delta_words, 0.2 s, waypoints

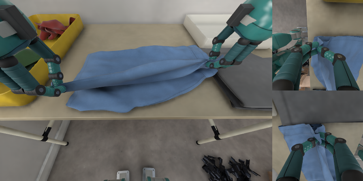R 228 180 239, 0 99 17, 1 17 -99, 0, tips 0 -3 145, 12 8 146, -12 9 146. L -172 163 130, 1 100 0, 0 0 100, 0, tips 0 6 145, 12 -4 146, -12 -6 144. Base. Head 0 54. Camera 247, 0 81 58, 100 0 0

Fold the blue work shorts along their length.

R right 0 tipaway 1t500528480i500478488m500476488 L right 0 tipaway 1 tipleft 1t500474483i500522488m500516492 B500500500
